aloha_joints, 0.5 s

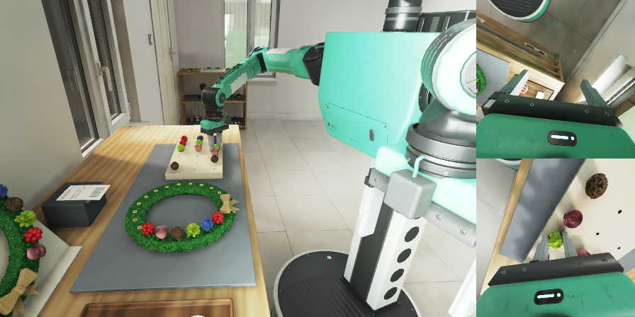R joints 57 86 -78 123 77 -74 103, 402 -443 49, 0 0 -100, 91 42 0, 28. L joints 85 82 -71 126 -82 102 -135, 417 401 253, 0 0 -100, 0 100 0, 110. Torso joints 605. Base. Camera 677 544 485, -32 -84 -43, -94 35 1
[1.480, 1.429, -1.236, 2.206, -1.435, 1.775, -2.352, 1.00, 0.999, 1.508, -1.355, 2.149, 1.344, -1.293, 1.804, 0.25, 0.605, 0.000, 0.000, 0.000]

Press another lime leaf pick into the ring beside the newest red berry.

[1.480, 1.430, -1.236, 2.207, -1.435, 1.775, -2.353, 1.00, 1.019, 1.522, -1.330, 2.165, 1.374, -1.329, 1.798, 0.00, 0.605, 0.000, 0.000, 0.000]
